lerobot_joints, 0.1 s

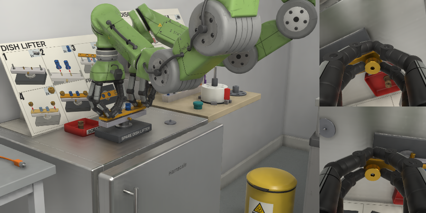R joints -12 -6 47 71 119 149 38, 490 -115 90, 0 0 -100, -4 100 0, 0, tips 18 -4 146, 18 7 146, -18 18 146, -18 -18 146. L joints -21 7 35 71 119 149 18, 507 38 92, 0 0 -100, 53 85 0, 0, tips 19 5 145, 18 -6 146, -18 -17 146, -18 18 146. Torso joints 789. Base. Camera -213 927 422, 51 -82 -27, -85 -53 1
{"right_j1.pos": -11.6, "right_j2.pos": -5.6, "right_j3.pos": 47.2, "right_j4.pos": 71.5, "right_j5.pos": 118.8, "right_j6.pos": 148.9, "right_j7.pos": 38.2, "right_grip.pos": 0, "right_thumb_x.pos": 18.4, "right_thumb_y.pos": -4.4, "right_thumb_z.pos": 145.7, "right_index_x.pos": 18.4, "right_index_y.pos": 6.5, "right_index_z.pos": 145.9, "right_middle_x.pos": -18.4, "right_middle_y.pos": 17.7, "right_middle_z.pos": 146.1, "right_ring_x.pos": -18.4, "right_ring_y.pos": -18.3, "right_ring_z.pos": 146.4, "left_j1.pos": -20.5, "left_j2.pos": 6.6, "left_j3.pos": 35.3, "left_j4.pos": 71.3, "left_j5.pos": 119.2, "left_j6.pos": 148.8, "left_j7.pos": 18.0, "left_grip.pos": 0, "left_thumb_x.pos": 18.6, "left_thumb_y.pos": 4.6, "left_thumb_z.pos": 145.3, "left_index_x.pos": 18.4, "left_index_y.pos": -5.5, "left_index_z.pos": 145.7, "left_middle_x.pos": -18.4, "left_middle_y.pos": -17.4, "left_middle_z.pos": 145.6, "left_ring_x.pos": -18.4, "left_ring_y.pos": 17.5, "left_ring_z.pos": 146.1, "t1.pos": 789.4, "forward.pos": 0.0, "left.pos": 0.0, "turn_left.pos": 0.0}

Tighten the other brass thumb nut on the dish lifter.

{"right_j1.pos": -11.6, "right_j2.pos": -5.6, "right_j3.pos": 47.1, "right_j4.pos": 71.5, "right_j5.pos": 118.9, "right_j6.pos": 148.9, "right_j7.pos": 38.3, "right_grip.pos": 0, "right_thumb_x.pos": 18.4, "right_thumb_y.pos": 4.6, "right_thumb_z.pos": 141.4, "right_index_x.pos": 18.4, "right_index_y.pos": -6.6, "right_index_z.pos": 139.3, "right_middle_x.pos": -18.4, "right_middle_y.pos": 4.9, "right_middle_z.pos": 141.3, "right_ring_x.pos": -18.4, "right_ring_y.pos": -4.0, "right_ring_z.pos": 141.1, "left_j1.pos": -19.9, "left_j2.pos": 5.8, "left_j3.pos": 38.4, "left_j4.pos": 67.9, "left_j5.pos": 121.1, "left_j6.pos": 146.6, "left_j7.pos": -0.2, "left_grip.pos": 0, "left_thumb_x.pos": 18.6, "left_thumb_y.pos": -11.0, "left_thumb_z.pos": 136.6, "left_index_x.pos": 18.4, "left_index_y.pos": 18.6, "left_index_z.pos": 131.5, "left_middle_x.pos": -18.4, "left_middle_y.pos": 6.1, "left_middle_z.pos": 135.3, "left_ring_x.pos": -18.4, "left_ring_y.pos": -8.2, "left_ring_z.pos": 134.6, "t1.pos": 789.5, "forward.pos": 0.0, "left.pos": -0.1, "turn_left.pos": 0.0}
